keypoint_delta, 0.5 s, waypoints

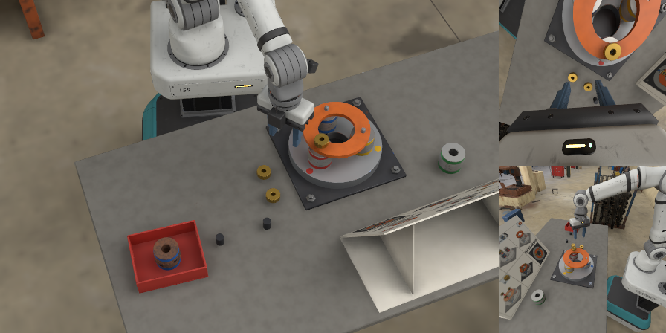R 42 1419 1045, 1 100 -1, 84 -1 -54, 48. Camera 1559, -2 83 56, 100 2 0

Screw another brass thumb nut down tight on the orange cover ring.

R458549493492500443506501560
